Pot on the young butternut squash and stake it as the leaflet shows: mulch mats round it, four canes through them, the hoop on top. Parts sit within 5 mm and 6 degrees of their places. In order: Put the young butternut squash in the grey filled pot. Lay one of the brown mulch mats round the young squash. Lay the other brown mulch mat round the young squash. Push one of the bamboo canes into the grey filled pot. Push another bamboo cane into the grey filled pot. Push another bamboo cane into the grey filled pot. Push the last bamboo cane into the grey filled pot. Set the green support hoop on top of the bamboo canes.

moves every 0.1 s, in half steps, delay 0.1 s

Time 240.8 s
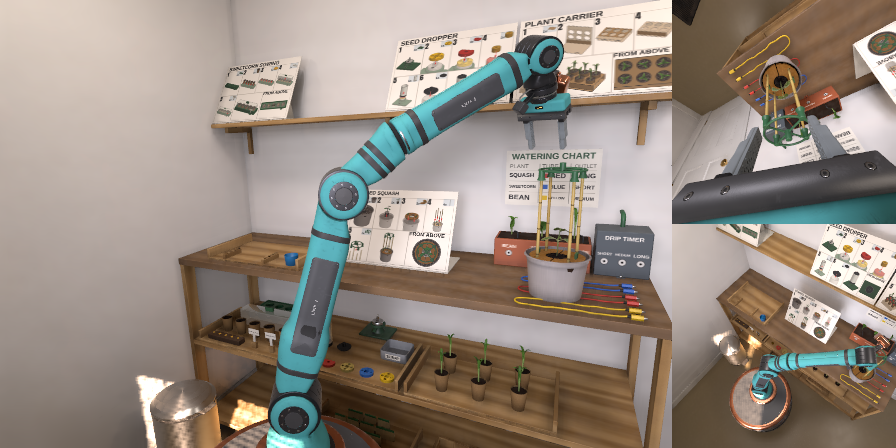C512 R636512519527593526431500572071

R459482464484504515500
R474488480491502509500
hold
R495496498499500502500
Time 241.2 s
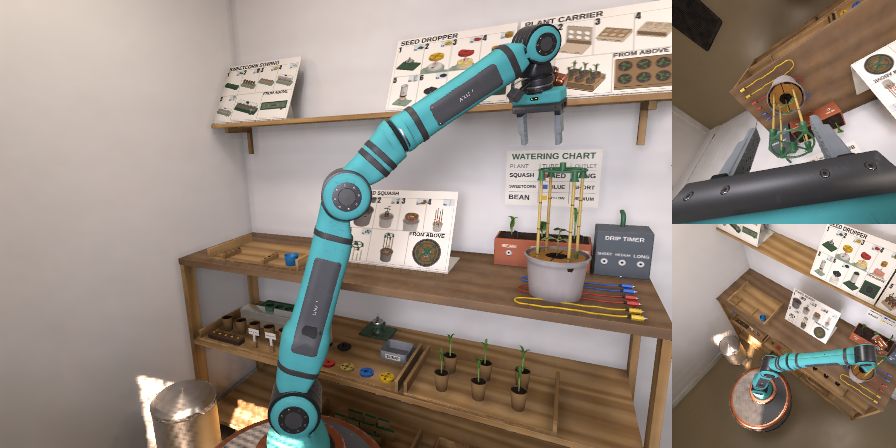C512 R630509514520596518432500574070

hold
hold
hold
hold
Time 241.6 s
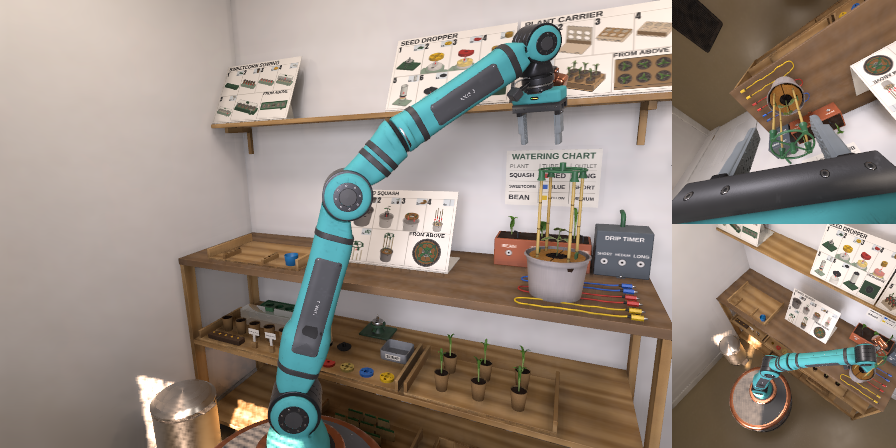C512 R630509514519597518432500574070

hold
hold
hold
hold
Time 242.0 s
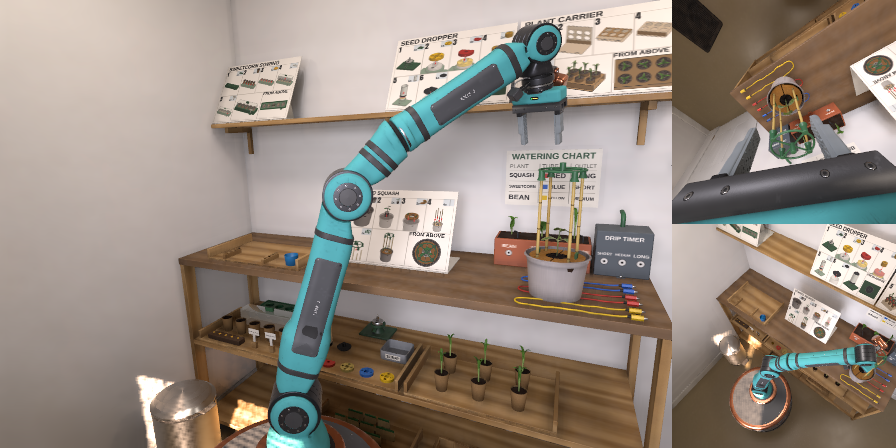C512 R630509514519597518432500574070

hold
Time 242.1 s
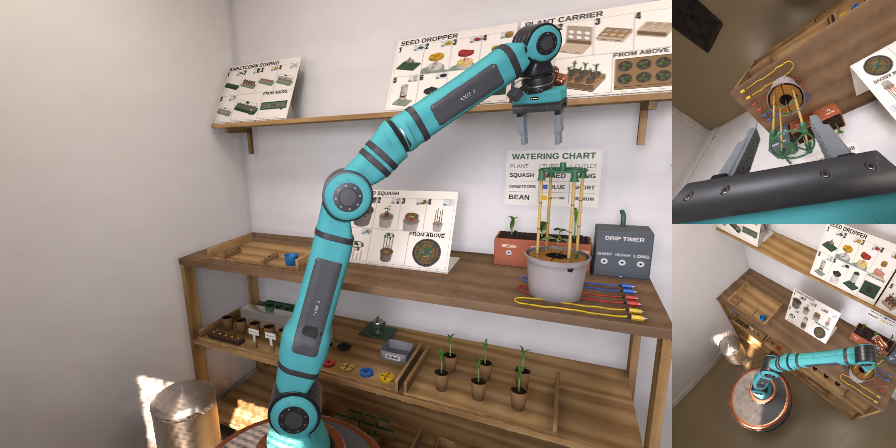C512 R630509514519597518432500574070

hold
hold
hold
hold
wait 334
done
